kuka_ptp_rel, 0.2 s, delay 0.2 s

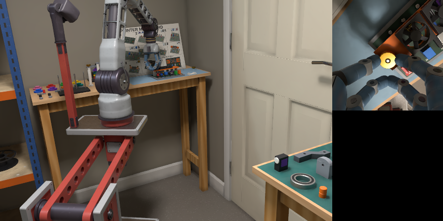R joints 12 13 112 0 55 85, 775 -96 912, 1 0 -100, -13 -99 0, 19, tips 18 -17 146, 18 18 146, -18 5 145, -18 -5 145. Torso joints 262. Base. Camera -1072 -509 1272, 93 18 -32, 17 -98 -6

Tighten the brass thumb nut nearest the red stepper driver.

PTP_REL {A1 -0.42, A2 0.14, A3 -0.06, A4 -0.06, A5 -0.01, A6 8.85}
GRIP(3.4)
